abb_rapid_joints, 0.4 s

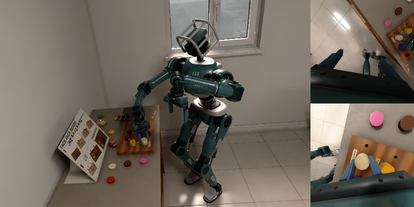R joints 70 9 -76 64 -104 78 -33, 546 19 62, 3 26 -97, 100 -9 0, 38. L joints 116 52 -93 88 106 -108 39, 470 299 351, 0 0 -100, 0 -100 0, 110. Torso joints 374. Base. Camera 1138 1156 1017, -46 -75 -47, -82 57 -9
T_ROB_R: MoveAbsJ [70.1,9.4,-76.2,64.2,-104.1,77.8,-33.1], vmax, fine, tool0;
T_ROB_R: g_MoveTo 37.9;
T_ROB_L: MoveAbsJ [116.4,51.9,-93.0,88.3,106.2,-108.1,38.5], vmax, fine, tool0;
T_ROB_L: g_MoveTo 110.0;
Set_torso [374.2];
Set_base [0.0,0.0,0.0];

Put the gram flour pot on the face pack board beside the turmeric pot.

T_ROB_R: MoveAbsJ [70.2,9.0,-76.4,63.6,-104.1,78.2,-33.1], vmax, fine, tool0;
T_ROB_R: g_MoveTo 32.1;
Set_base [-0.1,0.0,0.0];
